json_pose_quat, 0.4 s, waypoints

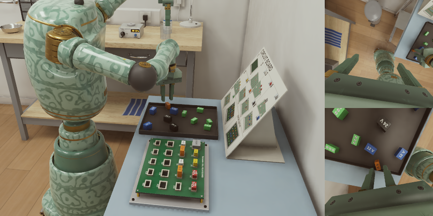R 434 -76 57, 0 -1 -100, -92 -38 1, 25. L 428 211 317, 0 0 -100, 0 -100 0, 110. Base. Camera 461 -1265 654, -3 88 -48, 100 4 0
{"right": {"position": [0.434, -0.076, 0.057], "rotation": [0.005, 0.832, -0.555, 0.002], "gripper": 0.025}, "left": {"position": [0.428, 0.211, 0.317], "rotation": [0.000, -1.000, 0.000, 0.000], "gripper": 0.110}, "base": [0.000, 0.000, 0.000]}

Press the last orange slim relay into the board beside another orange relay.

{"right": {"position": [0.438, -0.079, 0.048]}, "left": {"position": [0.427, 0.211, 0.317]}}
